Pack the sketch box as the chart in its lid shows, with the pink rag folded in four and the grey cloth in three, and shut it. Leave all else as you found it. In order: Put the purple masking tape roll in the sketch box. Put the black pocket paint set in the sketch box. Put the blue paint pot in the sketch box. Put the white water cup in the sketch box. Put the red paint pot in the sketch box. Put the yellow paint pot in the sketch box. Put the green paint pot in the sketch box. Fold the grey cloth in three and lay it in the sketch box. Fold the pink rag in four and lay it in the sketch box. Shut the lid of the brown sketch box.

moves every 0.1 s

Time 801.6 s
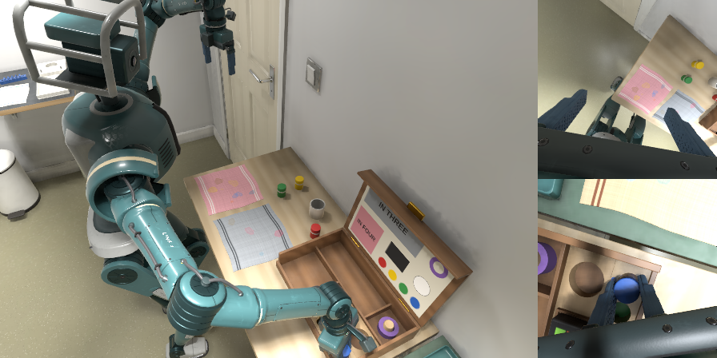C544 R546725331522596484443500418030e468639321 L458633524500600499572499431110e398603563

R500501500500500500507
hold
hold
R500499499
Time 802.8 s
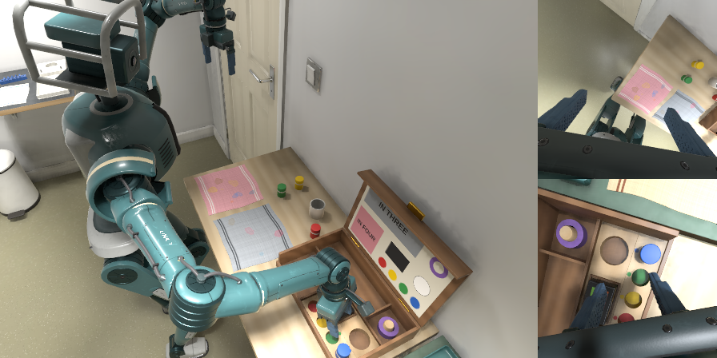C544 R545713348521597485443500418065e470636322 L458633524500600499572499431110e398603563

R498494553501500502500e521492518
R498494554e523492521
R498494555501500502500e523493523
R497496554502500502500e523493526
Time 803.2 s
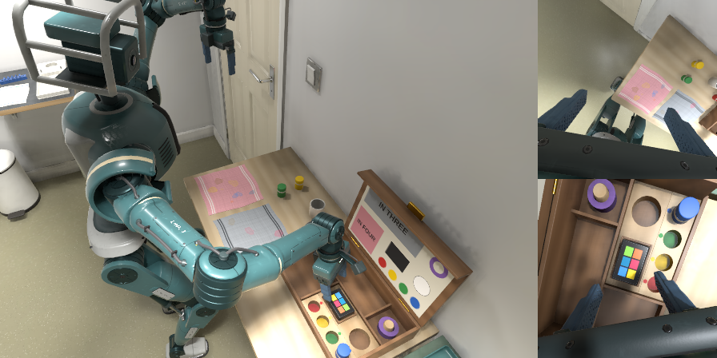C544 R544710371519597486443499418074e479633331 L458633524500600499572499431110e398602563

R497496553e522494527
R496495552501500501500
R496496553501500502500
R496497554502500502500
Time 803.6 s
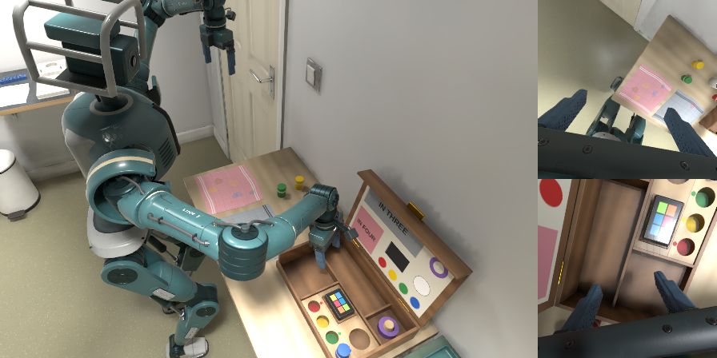C544 R543708393517598488443500418074e488631344 L458633524500600499572499431110e398603563

R497497554
R497498554501499501500
R497500554501499502500
R498500554501500502500e513500542
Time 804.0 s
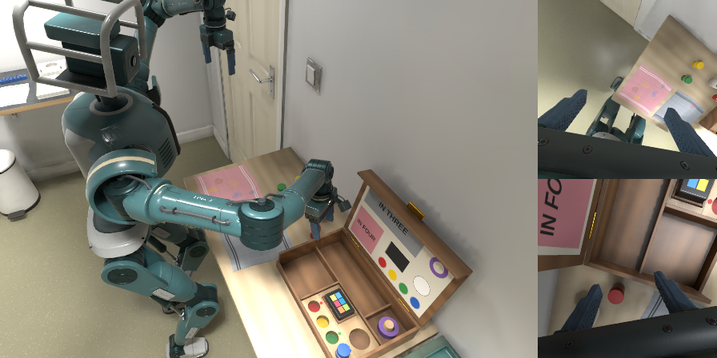C544 R541708417514598489443499418074e496631360 L458633524500600499572499431110e398603563

R498501553502500501500e511500543
R497502552502500501500
R496506551
R497511549501500501500
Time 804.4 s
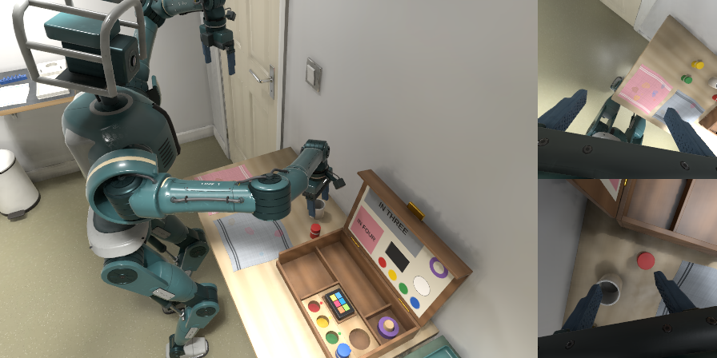C544 R540709439512599491443500418074e500633379 L458633524500600499572499431110e398603563

R499516539501500501500
R501518526
R501514512
R500507504
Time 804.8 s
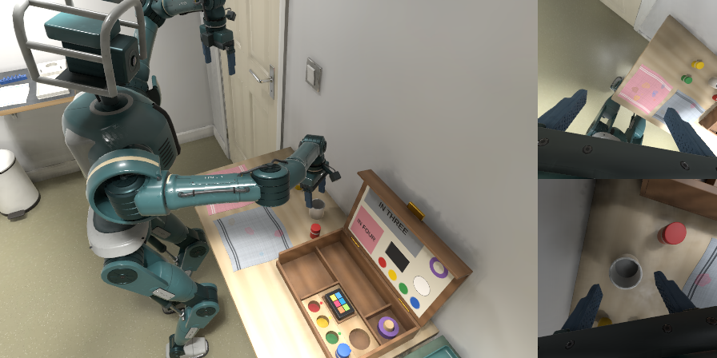C544 R540715451511599492443500418074e500638391 L458633524500600499572499431110e398603563

hold
hold
R503510498
R505520496
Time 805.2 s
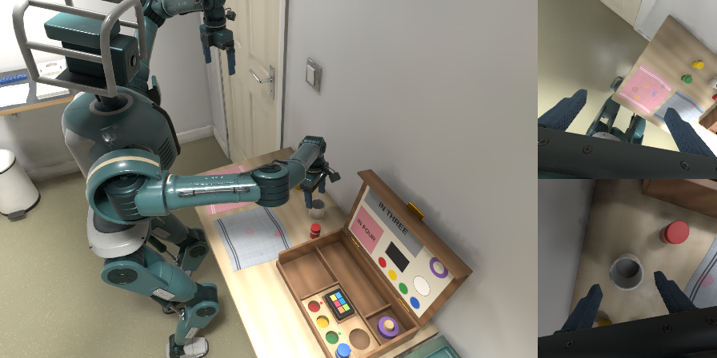C544 R540717451512599492443500418074e500640392 L458633524500600499572499431110e398603563

R506525495
R506522496
R503514498
hold
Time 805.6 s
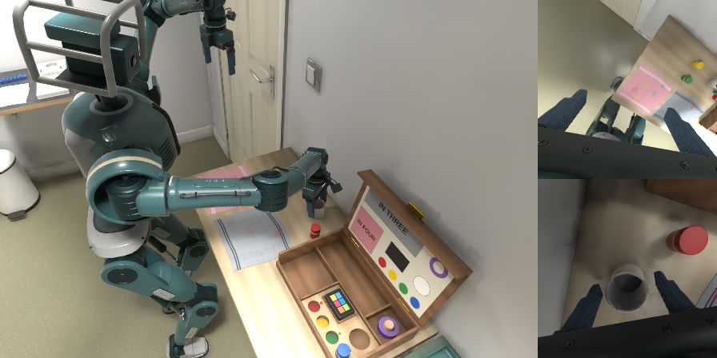C544 R542726450511599492443500418074e500645393 L458633524500600499572499431110e398603563

hold
R500500500500500500464
hold
hold
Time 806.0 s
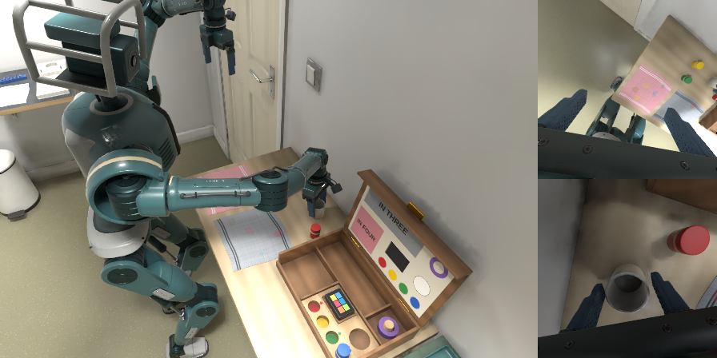C544 R542726450511599492443500418061e500645393 L458633524500600499572499431110e398603563

hold
hold
hold
hold
hold
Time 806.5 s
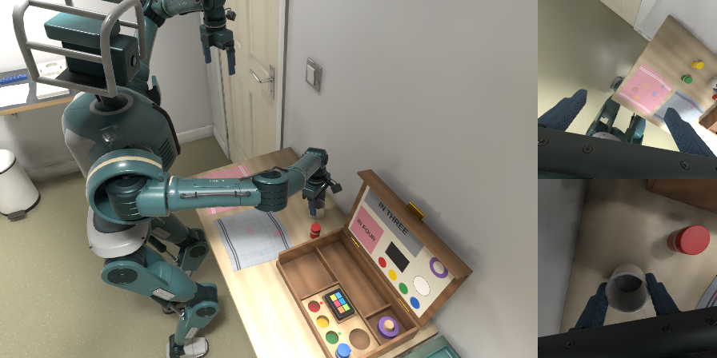C544 R542726450511599492443500418051e500645393 L458633524500600499572499431110e398603563

R500487497
R499474492
R499464480
R498463467
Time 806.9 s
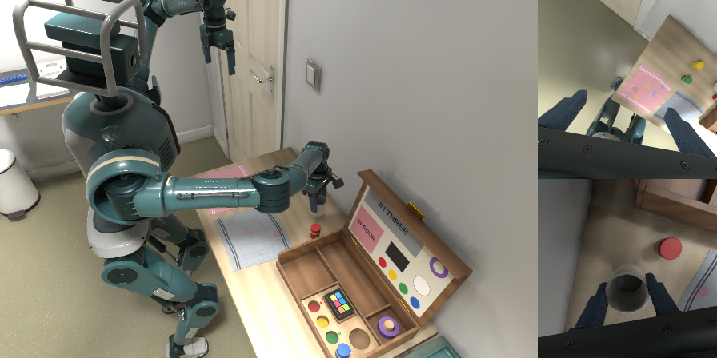C544 R542715444512599492443500418051e500639387 L458633524500600499572499431110e398603563

R498467457
R498473451
R500479448e491484454
R501483446e488487455
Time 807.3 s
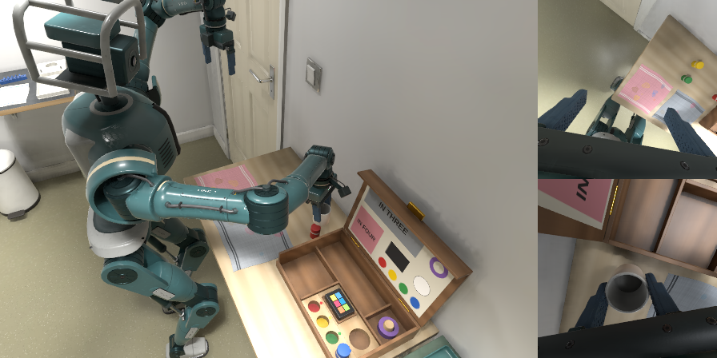C544 R541704423512599492443501418051e498631367 L458633524500600499572499431110e398603563

R502487445e485493455
R503490445e483495458
R504494445
R505497445
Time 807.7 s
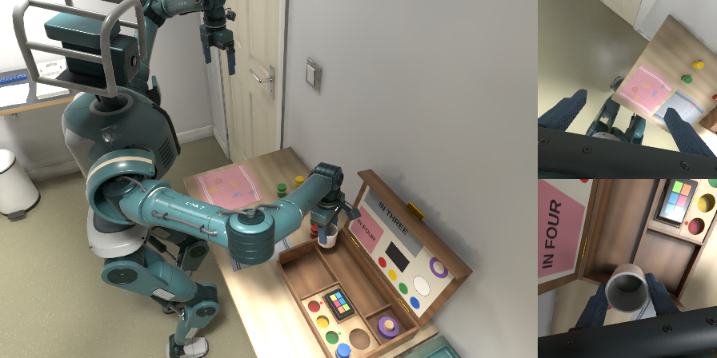C544 R543700400511599492443500418051e491628348 L458633524500600499572499431110e398603563

R507500445
R509502445
R511503445
R512505446
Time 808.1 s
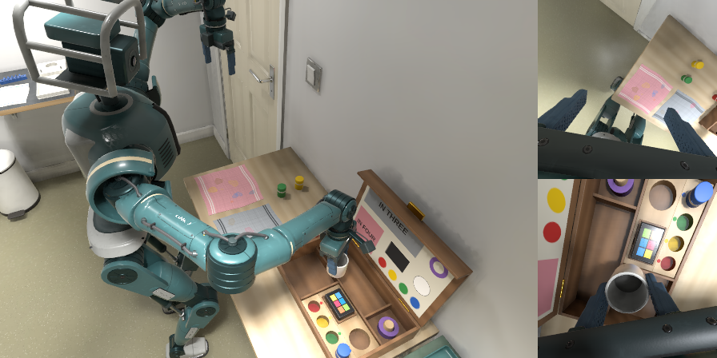C544 R547701376511599492443500418051e483631336 L458633524500600499572499431110e398603563

R513508447
R514510447e492504490
R516514447
R518517449
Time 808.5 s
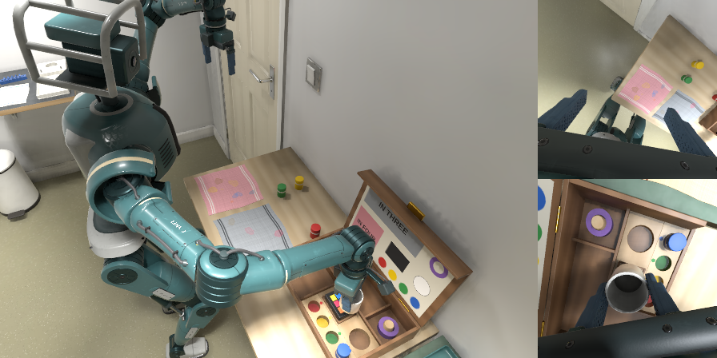C544 R553706353511599492443500418051e478633330 L458633524500600499572499431110e398603563

R518521455
R517522465
R511523480
R505521493
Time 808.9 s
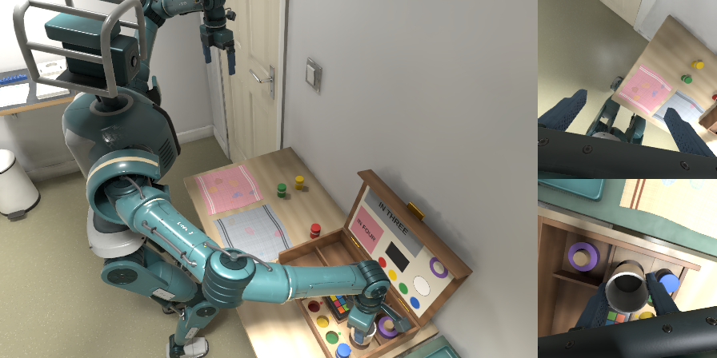C544 R559716341511599492443500418051e481638333 L458633524500600499572499431110e398603563

R502513500
hold
hold
hold
R499500499
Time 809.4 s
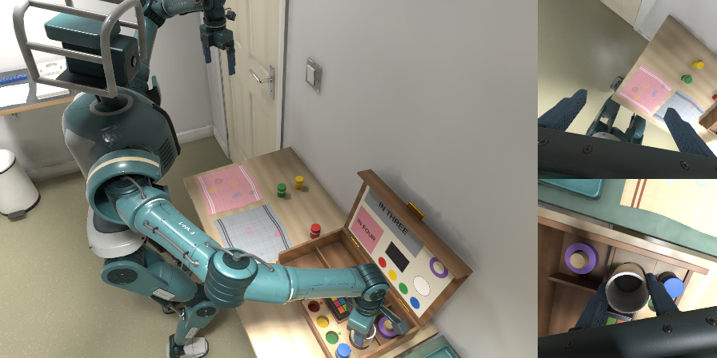C544 R559718341511599492443500418051e482640334 L458633524500600499572499431110e398603563

R498501498
R498503498
R499504499
R499505500
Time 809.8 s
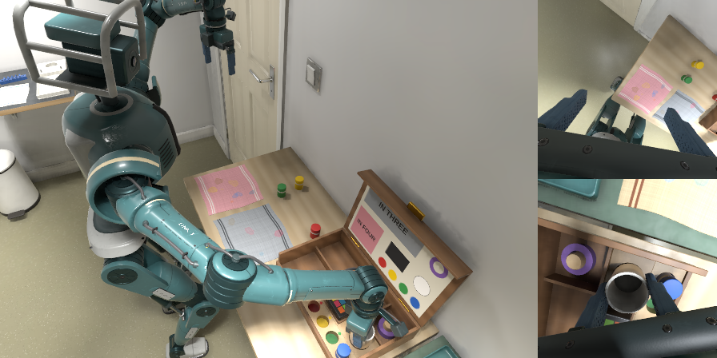C544 R559719340511599492443500418051e481640333 L458633524500600499572499431110e398603563

R499505500
R499505500
R500505500
R500505500
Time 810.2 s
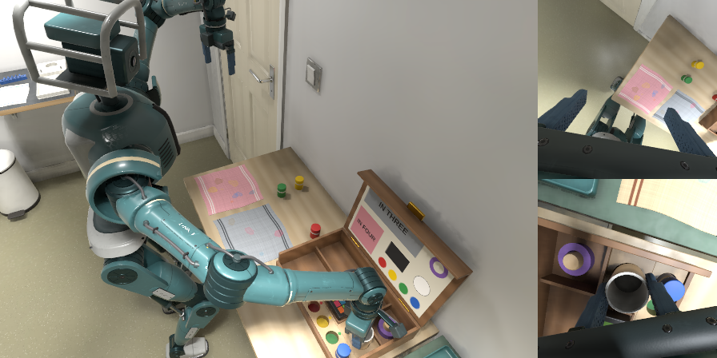C544 R559721340511599492443500418051e482641334 L458633524500600499572499431110e398603563

R500507500
R500501500
hold
hold
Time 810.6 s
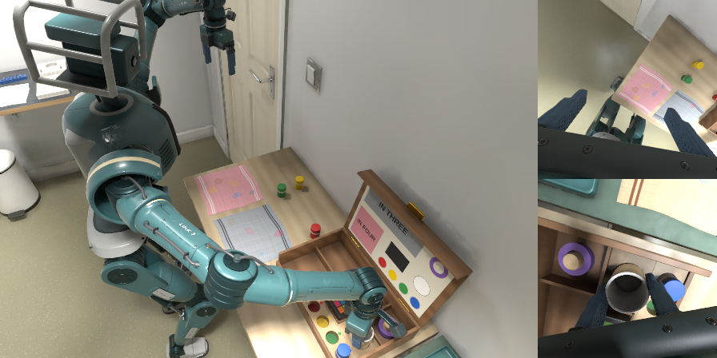C544 R559721340511599492443500418051e482641334 L458633524500600499572499431110e398603563

hold
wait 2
R500498500
R500496500
R500495499
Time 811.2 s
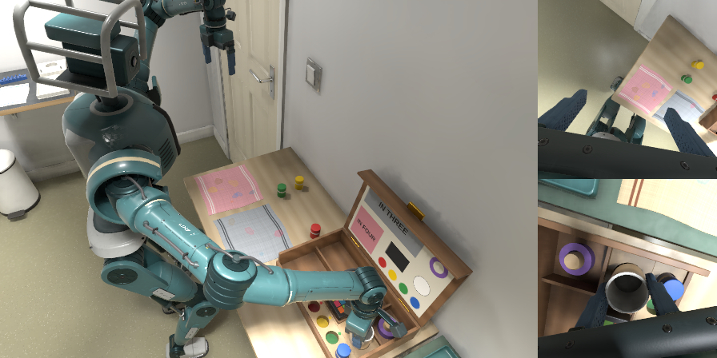C544 R559720340511599492443500418051e481640333 L458633524500600499572499431110e398603563

R499496500
hold
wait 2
R501500500
R502501500
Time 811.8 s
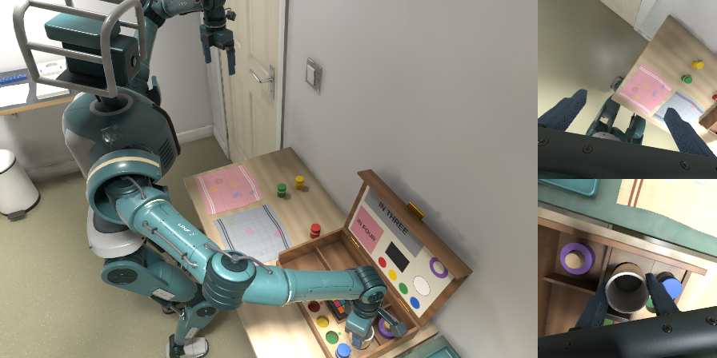C544 R558719340511599492443500418051e481640333 L458633524500600499572499431110e398603563

R501503501
R500504501
R500505500
R501505499
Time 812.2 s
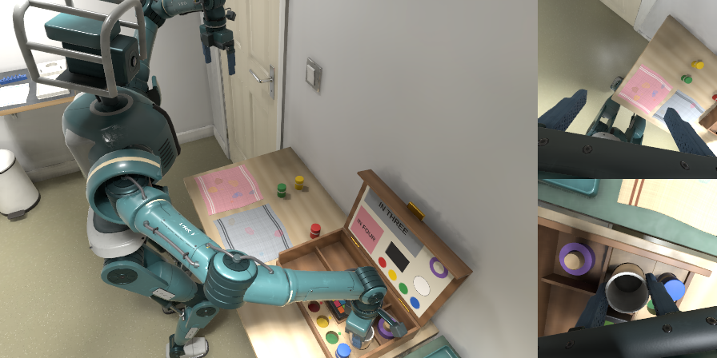C544 R559721340511599492443500418051e482641334 L458633524500600499572499431110e398603563

R501505500
R500505500
R500505500
R500504500
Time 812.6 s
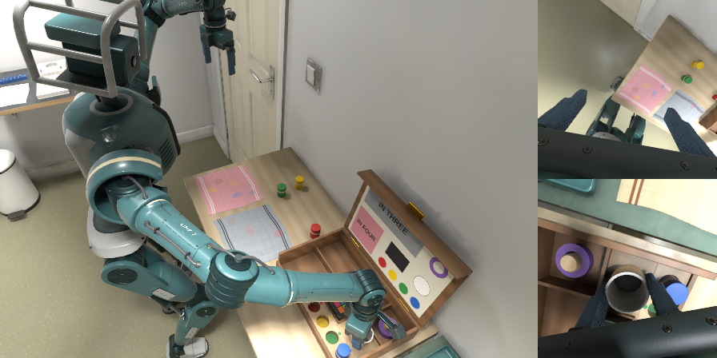C544 R559723340511599492443500418051e482642334 L458633524500600499572499431110e398603563

R500504500
R500504500
R500503500
hold
hold
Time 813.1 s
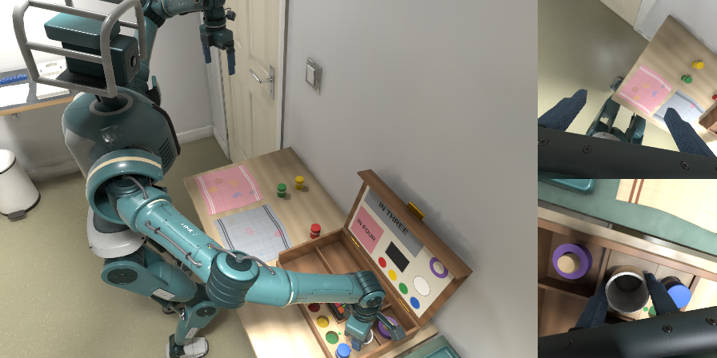C544 R559724340512599492443500418051e482643335 L458633524500600499572499431110e398603563

R500502500500500500514
R500502500500500500506
hold
hold
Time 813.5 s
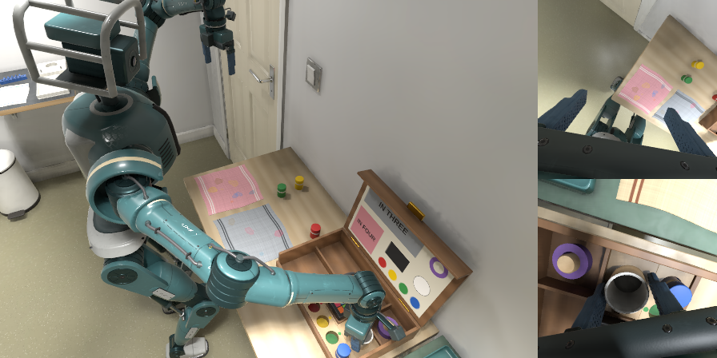C544 R559725340511599492443500418057e482643335 L458633524500600499572499431110e398603563

R500494500
R500482500
R499475504
R498475511
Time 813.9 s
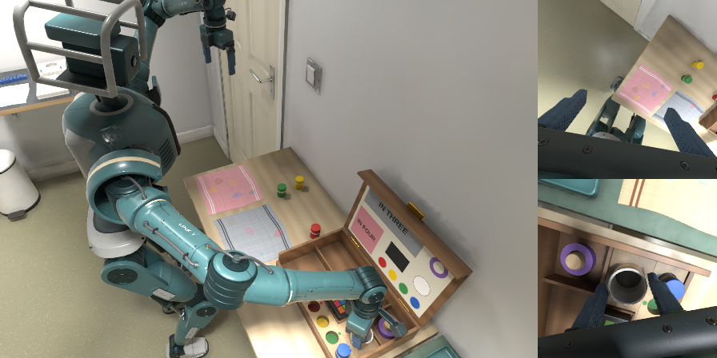C544 R559718341512599492443500418057e481640333 L458633524500600499572499431110e398603563

R494480524500501501497
R490484539500502501507
R487487549500503500500
R486489553500503500500e504490506
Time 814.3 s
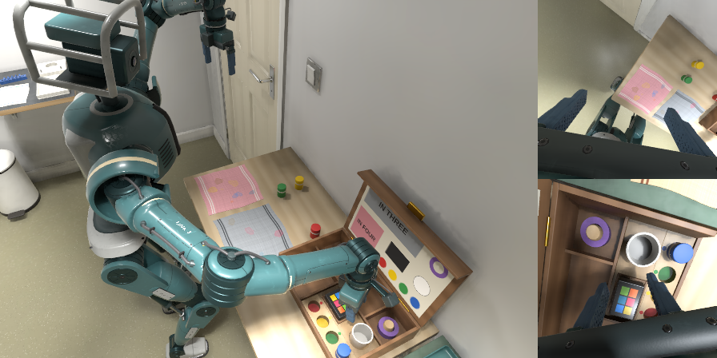C544 R555711356511599492441500420054e481636333 L458633524500600499572499431110e398603563

R485491555500503500500e509490511
R485492557500503500500
R486493557501503500500
R486496557501503501500
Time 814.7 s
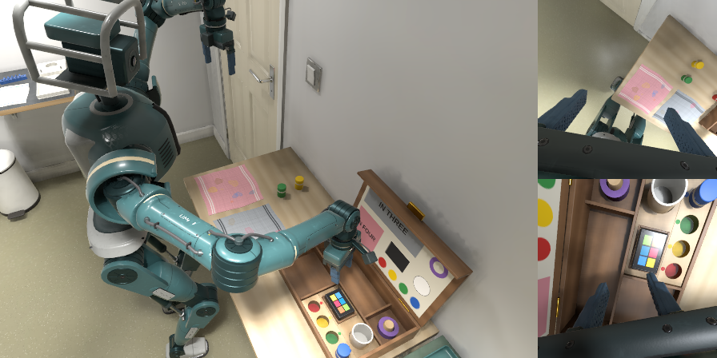C544 R549707380511599491437500422054e485633338 L458633524500600499572499431110e398603563

R486498556500503501500
R486499554500503500500e517495529
R486499553501503500500
R487500553501503500500
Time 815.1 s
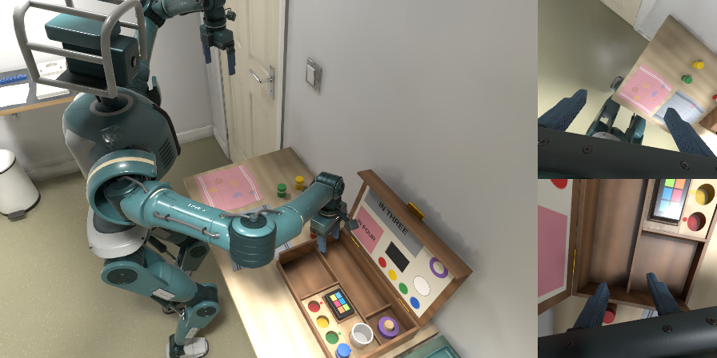C544 R543707403510599491434500425054e492631350 L458633524500600499573499431110e399603563

R487504552500503500500
R489510552500503500500
R492516543500503500500
R495522527
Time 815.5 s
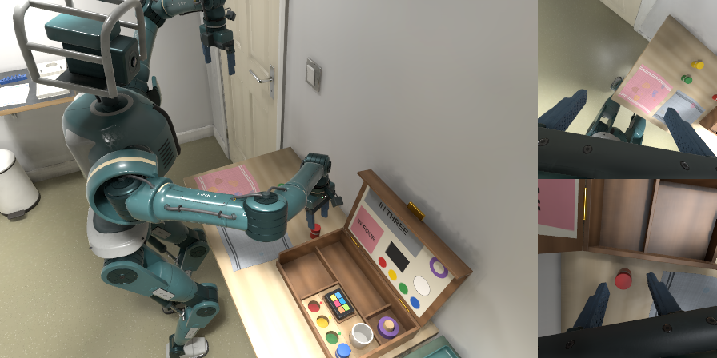C544 R538711424510599490430500428054e498634366 L458633524500600499572499431110e398603563

R497518513
R499509504
hold
hold
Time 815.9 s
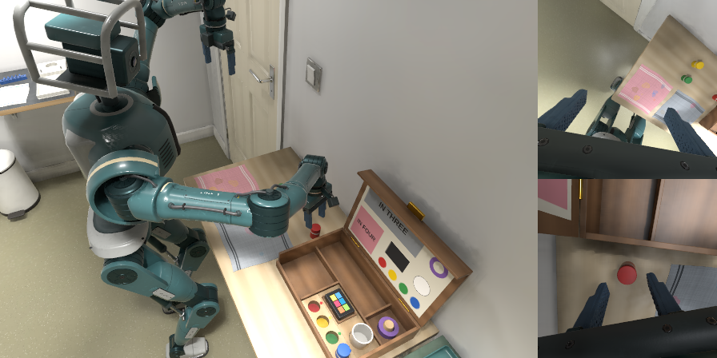C544 R537715427510599490430500429054e499636369 L458633524500600499572499431110e398603563

hold
R501511499
R502522498
R501527497
